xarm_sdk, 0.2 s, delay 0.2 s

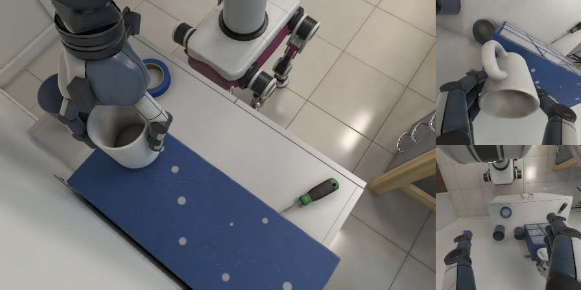R 386 56 584, 0 0 -100, 0 100 0, 126, tips 0 -75 145, 23 74 147, 0 74 147, -23 74 147. L 733 259 380, 28 11 -96, -36 93 0, 71, tips 0 45 145, 23 -40 146, 0 -43 147, -23 -34 146. Camera 774 461 776, -25 -21 -95, -60 80 -2
right.set_servo_cartesian([385.8, 55.6, 584.4, 180.0, 0.0, 180.0])
right.set_gripper_position(850)
right.move_thumb(0.0, -75.3, 145.1)
right.move_index(23.0, 73.6, 146.7)
right.move_middle(0.0, 73.6, 146.7)
right.move_ring(-23.0, 73.6, 146.7)
left.set_servo_cartesian([733.4, 259.4, 380.3, -179.9, 17.2, -158.7])
left.set_gripper_position(478)
left.move_thumb(0.0, 45.4, 144.9)
left.move_index(23.0, -40.2, 146.5)
left.move_middle(0.0, -43.2, 146.6)
left.move_ring(-23.0, -33.6, 146.2)

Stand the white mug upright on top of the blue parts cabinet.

right.set_servo_cartesian([385.5, 55.6, 584.4, 180.0, 0.0, 180.0])
left.set_servo_cartesian([733.4, 260.1, 377.4, -179.9, 17.3, -158.7])
left.set_gripper_position(379)
left.move_thumb(0.0, 24.8, 142.0)
left.move_index(23.0, -24.6, 144.6)
left.move_middle(0.0, -30.8, 145.7)
left.move_ring(-23.0, -25.9, 145.1)
